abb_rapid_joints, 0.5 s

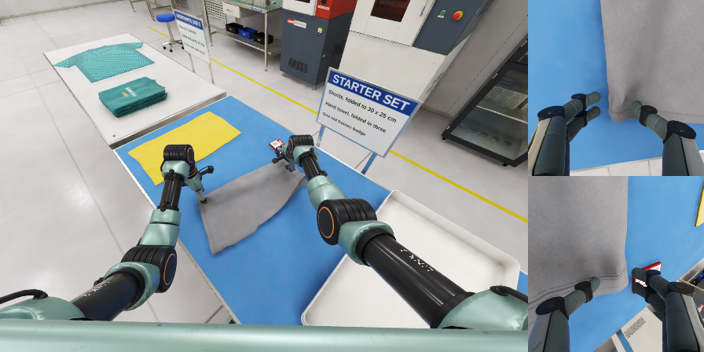R joints 47 -12 36 -4 -53 -23, 747 -77 54, 50 15 -85, 72 48 50, 43, tips 0 -31 146, 12 30 147, -12 30 147. L joints 26 4 77 6 -102 30, 559 259 41, 2 -4 -100, -86 -51 0, 43, tips 0 31 146, 12 -29 147, -12 -30 147. Torso joints 759. Base. Head 1 51. Camera 131 2 714, 62 1 -78, 2 -100 0
T_ROB_R: MoveAbsJ [47.4,-12.2,36.1,-3.7,-52.9,-23.3], vmax, fine, tool0;
T_ROB_R: g_MoveTo 43.2;
T_ROB_R: Set_thumb [0.0,-30.6,145.5];
T_ROB_R: Set_index [11.5,29.5,146.6];
T_ROB_R: Set_middle [-11.5,29.8,146.6];
T_ROB_L: MoveAbsJ [25.9,4.3,77.4,6.4,-101.8,30.4], vmax, fine, tool0;
T_ROB_L: g_MoveTo 42.9;
T_ROB_L: Set_thumb [0.0,30.5,145.6];
T_ROB_L: Set_index [11.5,-29.4,146.5];
T_ROB_L: Set_middle [-11.5,-29.6,146.5];
Set_torso [758.9];
Set_base [0.0,0.0,0.0];
Set_head [1.1,51.4];

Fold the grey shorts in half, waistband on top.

T_ROB_R: MoveAbsJ [45.3,-13.2,47.4,-5.4,-66.9,-22.7], vmax, fine, tool0;
T_ROB_R: g_MoveTo 44.1;
T_ROB_R: Set_thumb [0.0,-30.7,145.6];
T_ROB_R: Set_index [11.5,29.9,146.6];
T_ROB_R: Set_middle [-11.5,30.1,146.6];
T_ROB_L: MoveAbsJ [25.9,6.6,82.2,12.0,-104.7,31.5], vmax, fine, tool0;
T_ROB_L: g_MoveTo 43.2;
T_ROB_L: Set_thumb [0.0,30.9,145.6];
T_ROB_L: Set_index [11.5,-29.8,146.5];
Set_base [0.0,-0.1,0.0];
